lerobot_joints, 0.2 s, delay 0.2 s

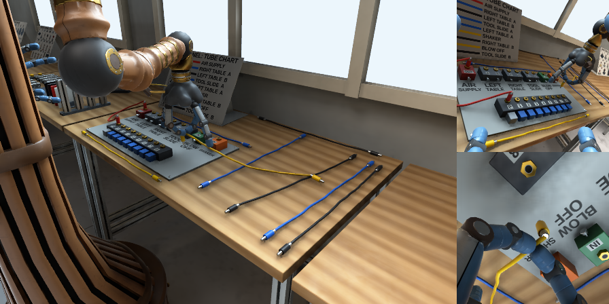R joints -62 -27 33 117 14 -93 32, 371 -190 87, 0 0 -100, 100 2 0, 0, tips 0 -9 166, 121 0 174, 0 9 166, -120 0 174. L joints 13 -56 33 98 126 -90 34, 122 297 244, 84 -55 2, -19 -26 95, 195, tips 0 110 179, 110 0 179, 0 -109 179, -109 0 179. Torso joints 622. Camera -220 -1006 505, 63 64 -44, 72 -70 0
{"right_j1.pos": -61.6, "right_j2.pos": -27.4, "right_j3.pos": 32.6, "right_j4.pos": 116.8, "right_j5.pos": 14.2, "right_j6.pos": -93.2, "right_j7.pos": 31.6, "right_grip.pos": 0, "right_thumb_x.pos": 0.0, "right_thumb_y.pos": -9.1, "right_thumb_z.pos": 165.7, "right_index_x.pos": 120.9, "right_index_y.pos": 0.1, "right_index_z.pos": 174.3, "right_middle_x.pos": 0.1, "right_middle_y.pos": 9.3, "right_middle_z.pos": 166.0, "right_ring_x.pos": -120.4, "right_ring_y.pos": -0.1, "right_ring_z.pos": 174.2, "left_j1.pos": 13.0, "left_j2.pos": -55.7, "left_j3.pos": 33.0, "left_j4.pos": 97.8, "left_j5.pos": 125.9, "left_j6.pos": -89.8, "left_j7.pos": 33.5, "left_grip.pos": 100, "left_thumb_x.pos": 0.0, "left_thumb_y.pos": 109.8, "left_thumb_z.pos": 178.6, "left_index_x.pos": 110.1, "left_index_y.pos": 0.0, "left_index_z.pos": 178.6, "left_middle_x.pos": 0.0, "left_middle_y.pos": -109.4, "left_middle_z.pos": 179.4, "left_ring_x.pos": -109.3, "left_ring_y.pos": 0.0, "left_ring_z.pos": 179.3, "t1.pos": 622.4}

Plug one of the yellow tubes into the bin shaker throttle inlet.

{"right_j1.pos": -61.6, "right_j2.pos": -27.4, "right_j3.pos": 32.6, "right_j4.pos": 116.8, "right_j5.pos": 14.2, "right_j6.pos": -93.2, "right_j7.pos": 31.6, "right_grip.pos": 0, "right_thumb_x.pos": 0.0, "right_thumb_y.pos": -1.9, "right_thumb_z.pos": 159.9, "right_index_x.pos": 121.0, "right_index_y.pos": 0.1, "right_index_z.pos": 174.2, "right_middle_x.pos": 0.1, "right_middle_y.pos": -0.3, "right_middle_z.pos": 159.6, "right_ring_x.pos": -120.5, "right_ring_y.pos": -0.1, "right_ring_z.pos": 174.1, "left_j1.pos": 13.0, "left_j2.pos": -55.7, "left_j3.pos": 33.0, "left_j4.pos": 97.8, "left_j5.pos": 125.9, "left_j6.pos": -89.8, "left_j7.pos": 33.5, "left_grip.pos": 100, "left_thumb_x.pos": 0.0, "left_thumb_y.pos": 110.3, "left_thumb_z.pos": 178.7, "left_index_x.pos": 110.2, "left_index_y.pos": 0.0, "left_index_z.pos": 178.5, "left_middle_x.pos": 0.0, "left_middle_y.pos": -109.8, "left_middle_z.pos": 179.2, "left_ring_x.pos": -109.9, "left_ring_y.pos": 0.0, "left_ring_z.pos": 179.5, "t1.pos": 622.3}
